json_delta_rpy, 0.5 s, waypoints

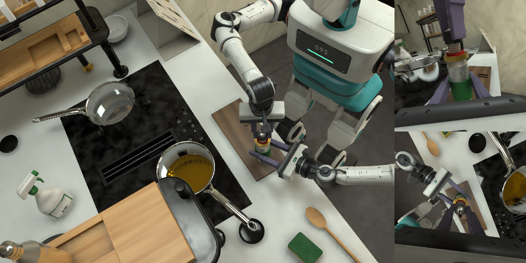R 473 16 200, 0 0 -100, 64 -77 0, 35. L 477 -6 82, 16 -97 -17, -99 -16 0, 55. Base. Camera 885 374 1281, -23 -43 -87, -68 71 -17

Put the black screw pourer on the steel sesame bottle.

{"right": {"position": {"x": 0.0, "y": 0.1, "z": -4.9}, "grip": 0.00}, "left": {"position": {"x": -0.1, "y": 0.1, "z": 0.0}, "grip": 0.35}, "base": {"forward": -0.2, "left": 0.0, "turn_left": 0.0}}
